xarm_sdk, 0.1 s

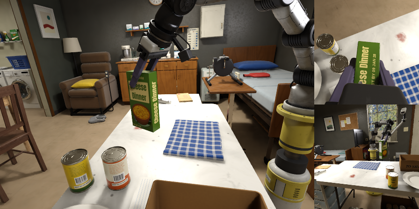R 607 218 319, 52 -31 -80, -50 -86 0, 35. Camera 476 694 419, 16 -93 -34, -99 -14 -6
arm.set_servo_cartesian([607.0, 218.4, 319.5, 179.8, -37.2, -30.1])
arm.set_gripper_position(367)

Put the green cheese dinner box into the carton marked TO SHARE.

arm.set_servo_cartesian([582.9, 266.4, 321.9, 180.2, -37.0, -25.8])
arm.set_gripper_position(327)
